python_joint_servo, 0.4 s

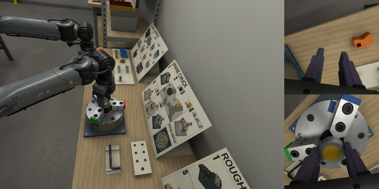R joints 5 -3 -41 89 7 -95 62, 368 27 146, 0 0 -100, 46 89 0, 46. L joints -26 -4 8 118 -3 -91 -31, 276 278 143, 0 0 -100, 43 90 0, 30. Torso joints 699. Base. Camera 404 -433 663, 20 68 -70, 98 -13 15
right.servo_j([0.083, -0.060, -0.723, 1.547, 0.116, -1.654, 1.084])
right.gripper.move(0.046)
left.servo_j([-0.462, -0.066, 0.133, 2.060, -0.048, -1.588, -0.548])
left.gripper.move(0.030)
torso.move(0.699)
base.move(0.000, 0.000, 0.000)

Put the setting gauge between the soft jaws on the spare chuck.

right.servo_j([0.084, -0.063, -0.719, 1.530, 0.115, -1.640, 1.081])
right.gripper.move(0.060)
